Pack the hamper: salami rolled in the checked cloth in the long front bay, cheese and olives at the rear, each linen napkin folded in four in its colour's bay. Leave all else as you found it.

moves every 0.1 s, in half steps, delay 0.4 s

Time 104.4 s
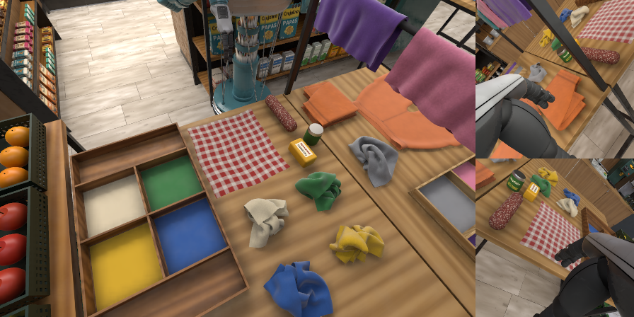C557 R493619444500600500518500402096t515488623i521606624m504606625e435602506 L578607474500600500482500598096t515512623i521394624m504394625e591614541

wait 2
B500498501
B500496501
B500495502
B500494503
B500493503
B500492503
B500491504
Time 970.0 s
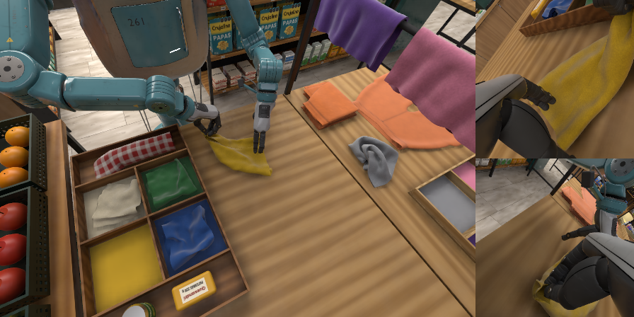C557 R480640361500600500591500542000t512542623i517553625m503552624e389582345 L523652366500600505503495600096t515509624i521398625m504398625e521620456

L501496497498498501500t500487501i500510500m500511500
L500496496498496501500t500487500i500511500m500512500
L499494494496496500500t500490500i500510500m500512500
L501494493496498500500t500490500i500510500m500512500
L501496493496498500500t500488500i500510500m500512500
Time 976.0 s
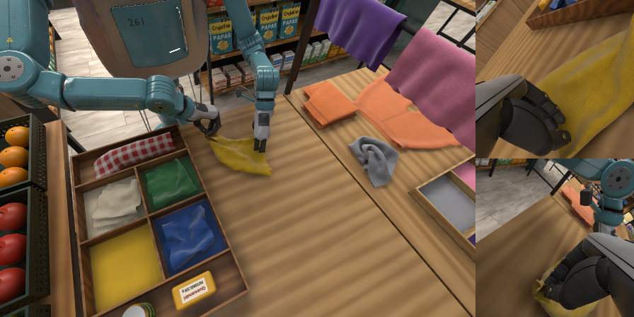C557 R480640361500600500591500542000t512542623i517553625m503552624e389582345 L523657360500600504495496600010t516466624i521440625m504440625e518621453

hold
Lm501500500
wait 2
L500510504t500506500i500492500m500494500
L499510512500500500500t500512500i500485500m500488500
L499508516t500516500i500477499m500482500
L499508516498500501500t500513500i500477499m500483500
L500508513498500501500t500510500i500482499m499486500
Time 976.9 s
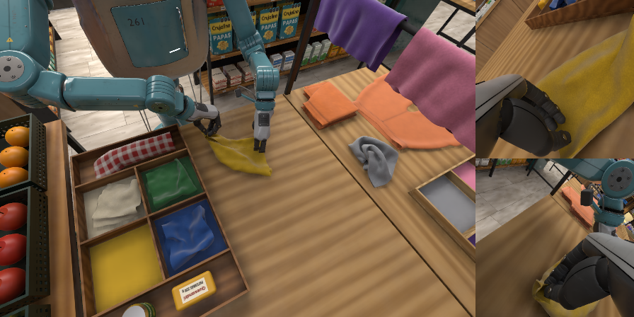C557 R480640361500600500591500542000t512542623i517553625m503552624e389582345 L523657360500600504495496600013t515468624i521440625m504439625e518621452

L499506516498502501500t500507500i500490500m499491501
L500506513t500507500i500498501
L501508506500500500500t500498500m500495501
Lt500485499i500510501m500503501
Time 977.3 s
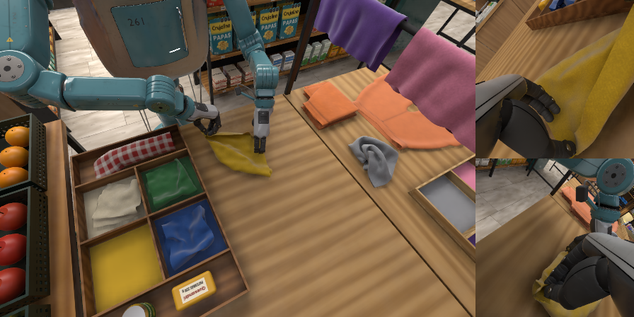C557 R480640361500600500591500542000t512542623i517553625m503552624e389582345 L523657363500600502495498600047t515481624i521416624m504422624e518622456

Lt501475496i500516500m500507500
Lt502472493i500519498m500510499
Lt501482495i500514498m500509499
Lt500496500i500506500
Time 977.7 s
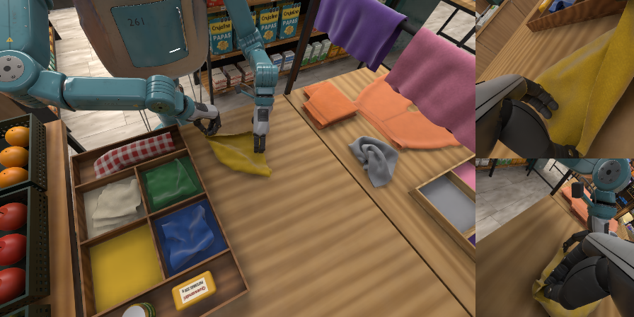C557 R480640361500600500591500542000t512542623i517553625m503552624e389582345 L523657364500600501495499600051t515482624i521415625m504418624e518622458

Lt499505503i500500501m500503501
Lt499507503i500498501
Lt499506503
Lt500504502i500497501
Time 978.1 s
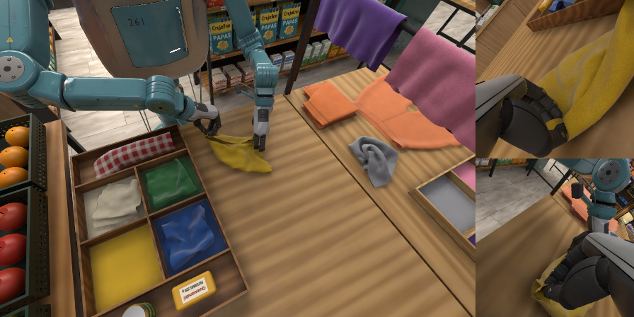C557 R480640361500600500591500542000t512542623i517553625m503552624e389582345 L523657364500600501495499600012t517457619i521432623m504429623e518622458

Lt500503501m500500501
Lt500503501i500497501
Lt500503501i500497501
Lt500503501i500496501
